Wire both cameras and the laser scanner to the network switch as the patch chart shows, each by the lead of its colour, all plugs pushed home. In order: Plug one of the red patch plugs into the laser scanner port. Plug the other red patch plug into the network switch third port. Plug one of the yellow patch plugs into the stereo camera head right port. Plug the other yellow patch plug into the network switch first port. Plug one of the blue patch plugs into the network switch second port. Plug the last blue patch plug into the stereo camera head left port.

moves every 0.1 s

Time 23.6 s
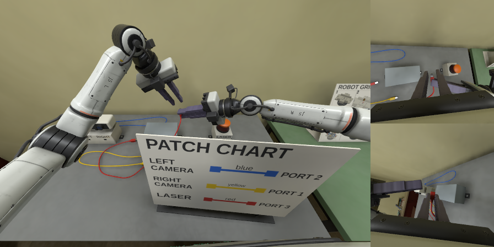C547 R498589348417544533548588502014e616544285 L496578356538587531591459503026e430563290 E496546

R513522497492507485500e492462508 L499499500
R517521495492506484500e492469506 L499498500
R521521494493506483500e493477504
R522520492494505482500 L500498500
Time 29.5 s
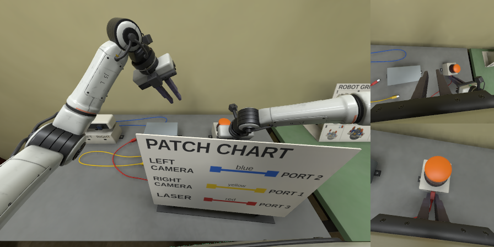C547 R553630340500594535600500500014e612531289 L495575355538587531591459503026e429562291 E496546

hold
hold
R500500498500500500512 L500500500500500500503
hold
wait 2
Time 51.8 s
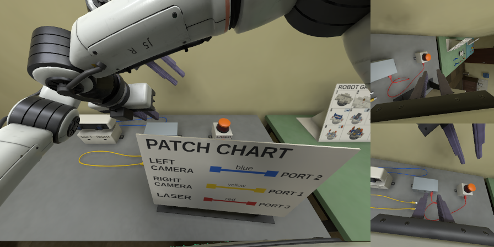C547 R475572326514584553599488493030e538494286 L499552354575566495566425501030e432546295 E496546

R500500500 L500500500
hold
hold
hold
Re503508507
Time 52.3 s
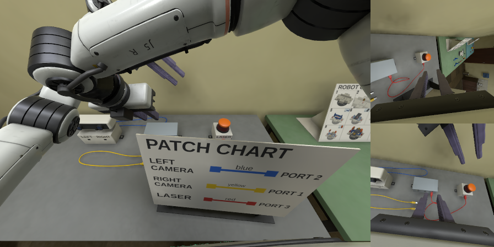C547 R475573326514584553599488493030e538495287 L500552354575566495566425501030e432546295 E496546

Re505516513
Re505519514
Re503516510
hold
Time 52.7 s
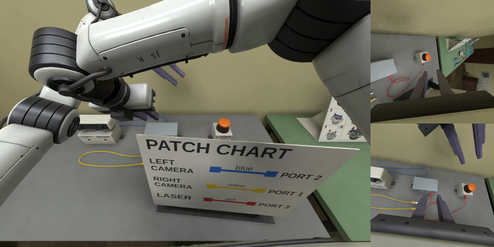C547 R475573326514584552599488493030e540502292 L500553354575566495566425501030e432547295 E496546

hold
hold
hold
B500500501
B499500507
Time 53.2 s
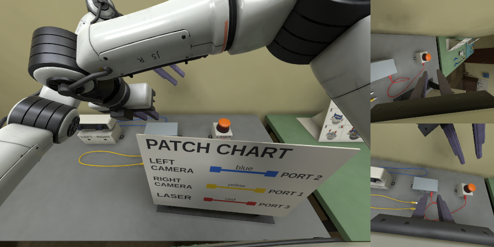C547 R475573326514584553599488493030e540503292 L500553354575566495566425501030e432546295 E496546

B497500515
B495500525
R499500499 B493500534
L499500499 B491500542
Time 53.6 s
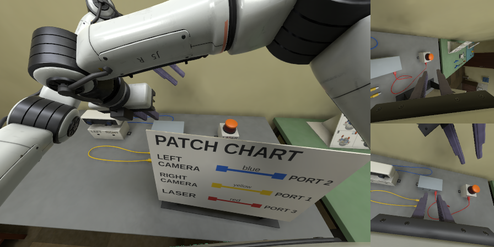C547 R475573326514584553599488493030e540503292 L500553354575566495566425501030e432546295 E496546

R499500500 L498500499 B490499549
B489499556
R500500500500499500500 B488499562
R499500499 B487499567
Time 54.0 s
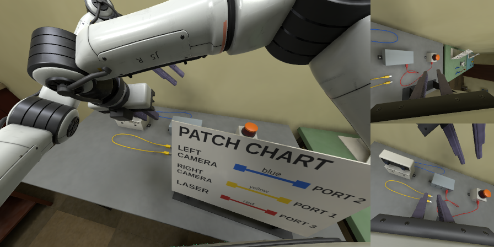C547 R475573326514584553599488494030e540503292 L499553354575566495566425501030e431547295 E496546

B486499572
B485499576
B484499578
L500500500 B484499579
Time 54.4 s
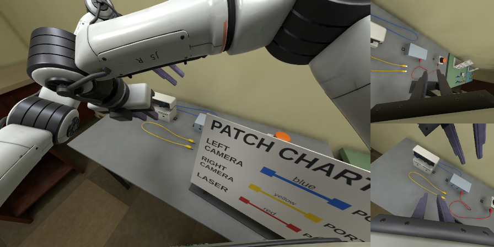C547 R475573326514584553599487494030e539503292 L499553354575566495566425501030e431547295 E496546

B484499580
B484499579
B485499577
B486499575
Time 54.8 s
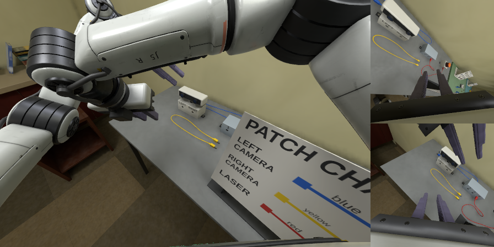C547 R475573326514584553599487494030e540503292 L499553354575566495566425501030e432547295 E496546

B486499571
L500500500 B487499566
B488499560
L501500500 B489500554
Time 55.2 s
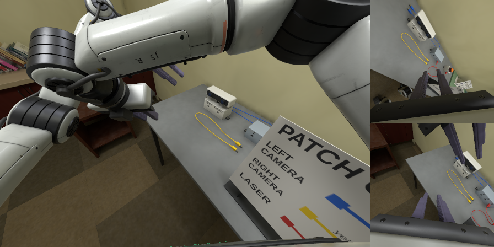C547 R475573326514584553599487494030e540503292 L499553354575566496566425501030e431547295 E496546

R501500501 B490500547
B492500540
L501500500 B494500532
B496500523
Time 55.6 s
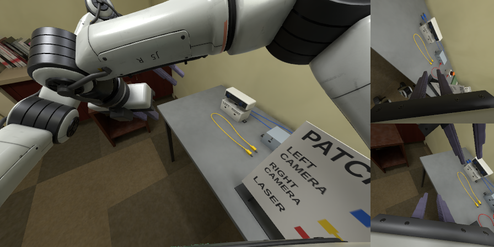C547 R475573326514584553599487494030e540503292 L499552354575566496566425501030e431547295 E496546

B498500513
R502500500 L502500500 B500500506
B505500507
R500500501 B513500517
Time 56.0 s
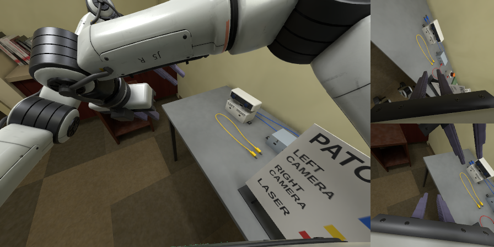C547 R475573326514584553599488494030e540502293 L500552354575566495566425500030e431547295 E496546

R499501502500501500500 L499501502 B522500530
R498502501 L497502502 B530501541
B537502551
R499500500 B543502559
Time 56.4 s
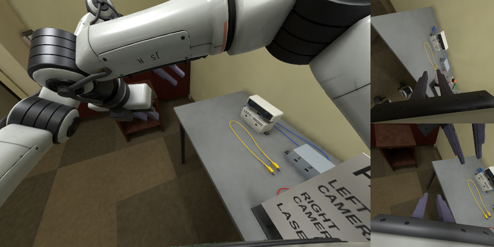C547 R475573326514584553599488493030e539503292 L499553354575566496567425500030e431547295 E496546

R499500501500499500500 L499500501 B548503566
R499500501 B551503571
B554504574
L499500499 B555504575
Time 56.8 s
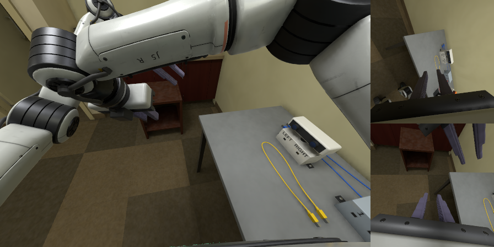C547 R475573326514584553599488494030e539503292 L499553354575566496566425501030e431547295 E496546

B554504575
L499500500 B552504572
B549503567
B544503561
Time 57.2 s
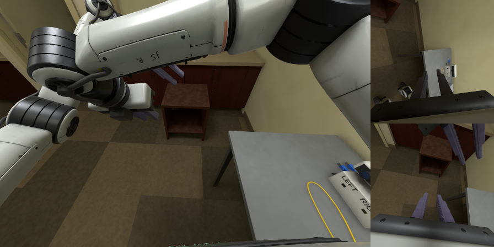C547 R475573326514584553599488494030e540502292 L499553354575566495566425501030e431546295 E496546

L501500499 B538502554
B532501545
B525501534
B516500522
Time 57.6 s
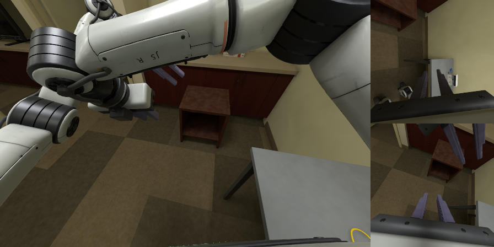C547 R475573326514584553599488494030e540502292 L499553354575566495566425501030e431547295 E496546

R501500499 L501500499 B507500510
R502499499 L503499499 B502500500
R502499499500501500500 B501500493
B502500488
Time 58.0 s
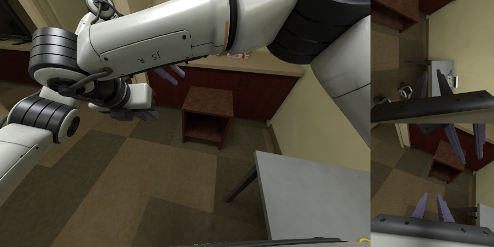C547 R475573326514584553599487493030e540503293 L500552354575566495566425500030e432546295 E496546

B503500482
B504500477
B505500471
L501500500 B506500466
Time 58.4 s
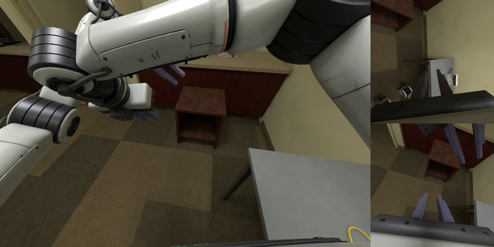C547 R475573326514584553599487493030e540503292 L500553354575566495566425500030e432546295 E496546

R501500501 B506499461
B507499456
B508500450
B509500446
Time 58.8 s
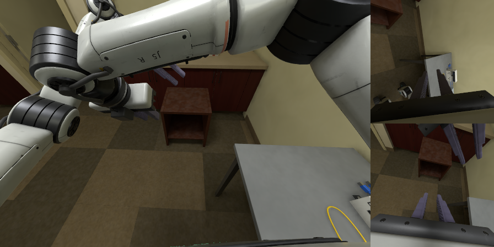C547 R476573326514584553599488493030e541503292 L500553354575566495566425500030e434546297 E496546

L500500500 B509500442
B510499438
B511499434
B511499431
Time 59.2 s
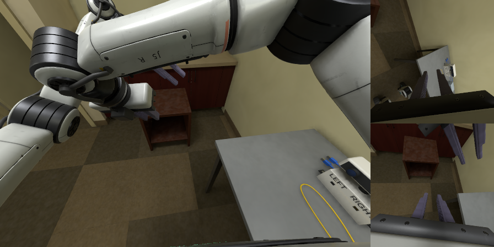C547 R476573326514584553599488493030e540503292 L500552354575566495566425501030e432546295 E496546

B511499427
L501500500500501500500 B512499425
R501500500 B513500422
B513500420
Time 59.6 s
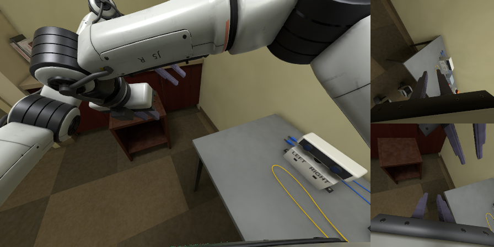C547 R476573326514584553599488493030e540502292 L500553354575566494566425500030e433546295 E496546

B513499419
B513498418
B513499417
B513499416
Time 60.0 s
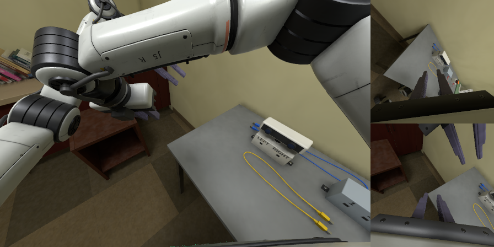C547 R476573326514584552599488493030e540502292 L500553354575566494567425500030e432546295 E496546

B514499416
B514499417
B513499417
B513499418
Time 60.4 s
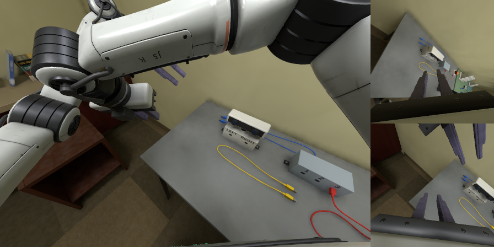C547 R476573326514584552599488493030e540502292 L500553354575566494567425500030e433546295 E496546

B513499420
B512499422
B512499424
B512499426
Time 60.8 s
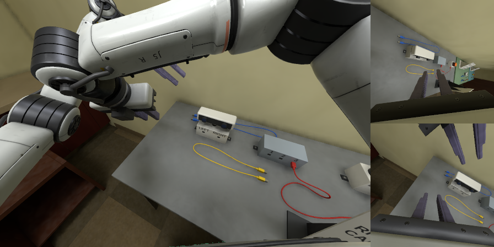C547 R476573326514584552599488493030e540503292 L500553354575566494567425500030e433546295 E496546

B511499430
L499500500 B510500433
B510500436
B510499440
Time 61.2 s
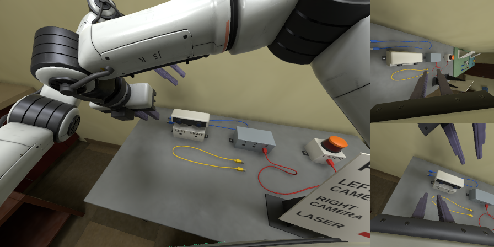C547 R476573326514584553599488493030e540503293 L500553354575566494567425500030e432546295 E496546

B509499445
R500500500 L500500500500499500500 B508500449
B507500454
B507500459
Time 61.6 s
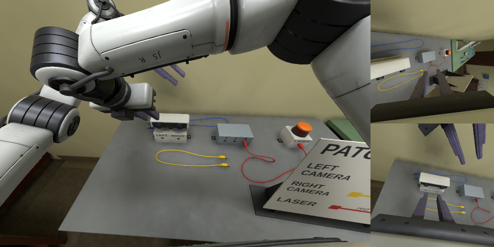C547 R476573326514584553599488493030e540503292 L500553354574567495567425500030e432546295 E496546

B506500464
R500500500 B505500469
B504500474
B503500480
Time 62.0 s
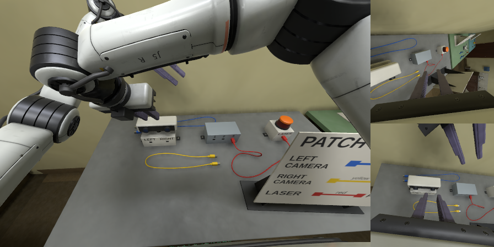C547 R476573326514584553599488493030e540503292 L500553354575567495567425501030e432546295 E496546

R499500500 L499500500 B502500486
B502500492
hold
L499500500
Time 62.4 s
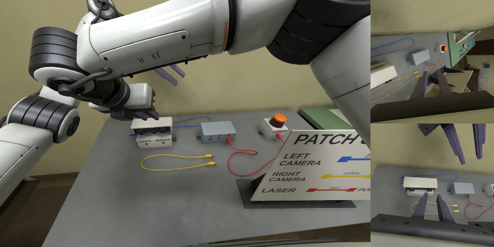C547 R475573326514584553599488493030e540503292 L500553354575566495567425501030e432546295 E496546

hold
hold
hold
R502501500500500500496 L500502500500500500497
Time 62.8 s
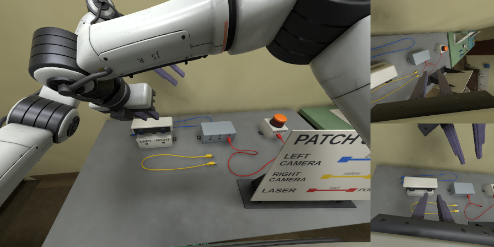C547 R475573326514584553599487493030e540503292 L500553354575566495567425501030e432546295 E496546

R513504502500500502500 L498512496503503502500
R525508505500500505500 L497524492506506504500
R537511507500499508500 L498535488508509505500
R544513508500499510500 L498542485510512506500
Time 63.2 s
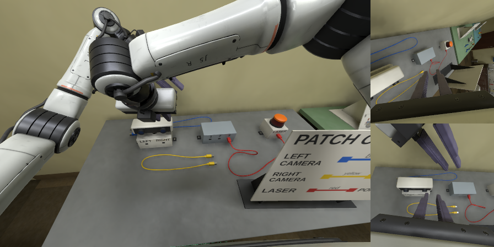C547 R488576328506584553600497494026e554502296 L499565350570572495570430486027e429553293 E496546

R545513508500499511500 L499544483511513507500
R542511508500499511500 L500541483511513507500
R540509509499499511500 L502539484511513507500
R538508509499499512500 L504538484511513507500e498521492
